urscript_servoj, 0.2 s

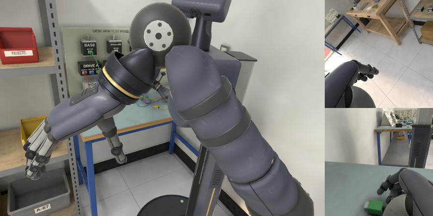R joints 141 90 139 67 -52 83 35, -57 -612 17, -68 -6 -73, -28 94 19, 29, tips 18 17 124, 15 76 126, 6 44 74, -10 40 66, -22 40 59. L joints 5 83 43 112 88 -102 17, 389 471 431, 0 0 -100, -100 0 0, 96, tips 15 12 123, 21 -106 124, 4 -106 125, -13 -107 122, -28 -104 102. Torso joints 744. Base. Camera 330 745 666, -19 -87 -46, -98 17 9
servoj([2.4529, 1.5754, 2.4185, 1.1681, -0.9117, 1.4514, 0.6086]) # right
rq_move(179) # right
set_thumb([0.018, 0.017, 0.124]) # right
set_index([0.015, 0.076, 0.126]) # right
set_middle([0.006, 0.044, 0.074]) # right
set_ring([-0.010, 0.040, 0.066]) # right
set_little([-0.022, 0.040, 0.059]) # right
servoj([0.0893, 1.4408, 0.7473, 1.9476, 1.5368, -1.7817, 0.2964]) # left
rq_move(0) # left
set_thumb([0.015, 0.012, 0.123]) # left
set_index([0.021, -0.106, 0.124]) # left
set_middle([0.004, -0.106, 0.125]) # left
set_ring([-0.013, -0.107, 0.122]) # left
set_little([-0.028, -0.104, 0.102]) # left
set_torso([0.744])
set_base([0.000, 0.000, 0.0000])

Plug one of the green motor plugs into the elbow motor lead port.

servoj([2.4584, 1.5851, 2.4242, 1.1571, -0.9215, 1.4597, 0.6055]) # right
rq_move(159) # right
set_thumb([0.011, 0.009, 0.124]) # right
set_index([0.015, 0.076, 0.125]) # right
set_middle([0.006, 0.044, 0.073]) # right
set_ring([-0.010, 0.040, 0.065]) # right
set_little([-0.021, 0.040, 0.058]) # right
servoj([0.0892, 1.4450, 0.7456, 1.9493, 1.5393, -1.7795, 0.3003]) # left
set_base([0.000, 0.000, 0.0002])
